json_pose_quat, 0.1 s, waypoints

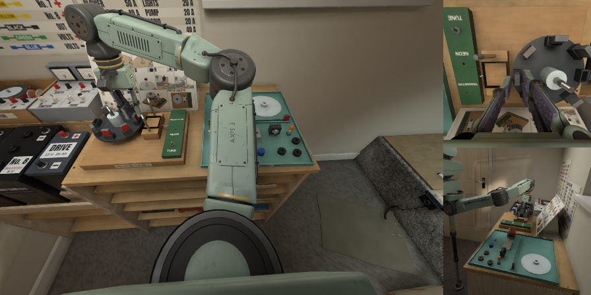R 686 279 117, -10 0 -99, 1 100 0, 21. Base. Head -3 52. Camera 231 -4 468, 62 -4 -78, -6 -100 0
{"arm": {"position": [0.686, 0.279, 0.117], "rotation": [0.051, -0.005, -0.999, -0.001], "gripper": 0.021}, "base": [0.000, 0.000, 0.000], "head": [-0.057, 0.901]}

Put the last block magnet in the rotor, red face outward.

{"arm": {"position": [0.686, 0.269, 0.147], "rotation": [0.050, 0.000, -0.999, 0.000]}, "base": [0.000, 0.001, 0.000], "head": [-0.055, 0.899]}
